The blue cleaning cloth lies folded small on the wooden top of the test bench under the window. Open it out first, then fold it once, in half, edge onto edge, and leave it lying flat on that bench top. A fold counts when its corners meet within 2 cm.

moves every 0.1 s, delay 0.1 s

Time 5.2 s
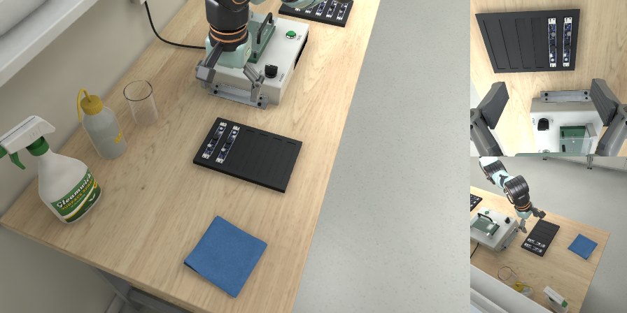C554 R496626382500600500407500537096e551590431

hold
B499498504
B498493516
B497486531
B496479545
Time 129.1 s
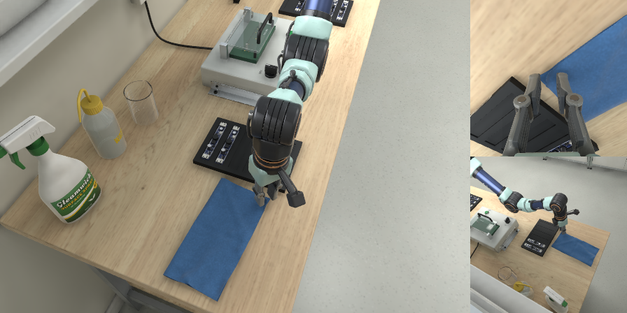C554 R515666345498600494412495453021e539633416

R524473482486500503522
R529472478485500503500
R531473478485500503521
R531474478485500503500
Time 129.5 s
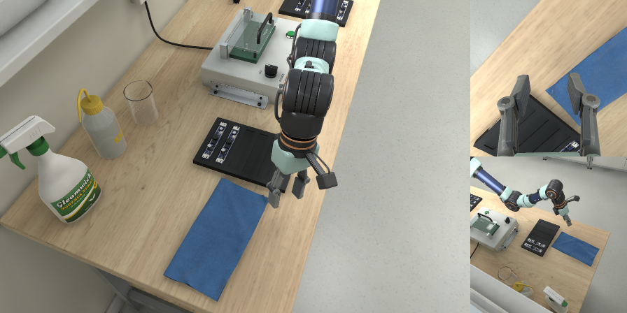C554 R527652336492595470413479456052e546636418

R529475479486500503500
R517484487492500502500
R506495496
R500500500499500500500
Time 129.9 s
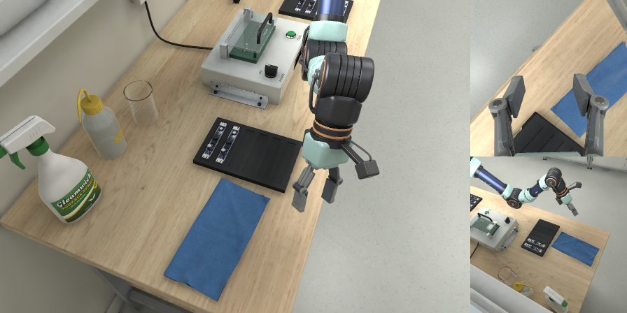C554 R535645330489590458413471460060e550636417

hold
hold
hold
hold
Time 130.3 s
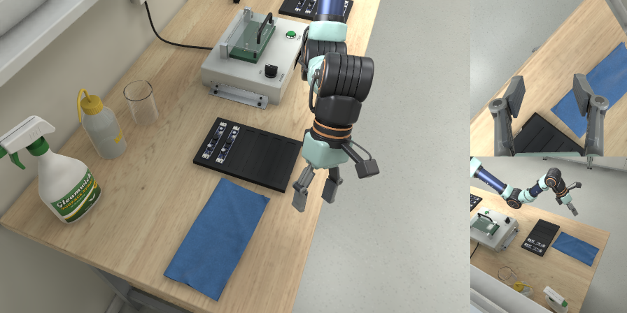C554 R535645330490590457413471460060e550636418

hold
hold
hold
hold
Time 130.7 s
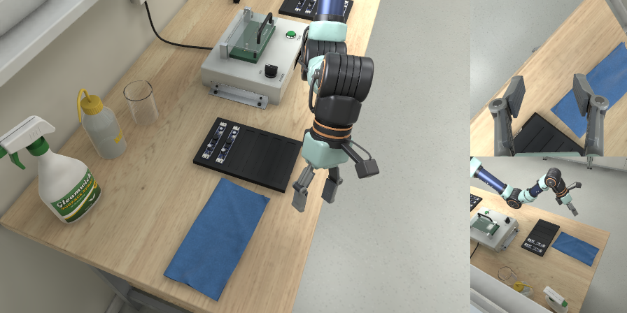C554 R535645330490590457413471460060e550636418

hold
hold
hold
hold
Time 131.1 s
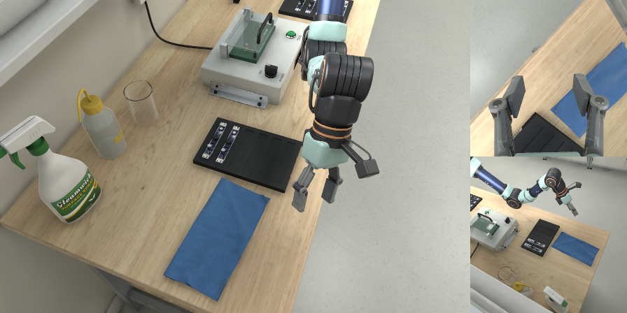C554 R535645330490590457413471460060e550636418

done
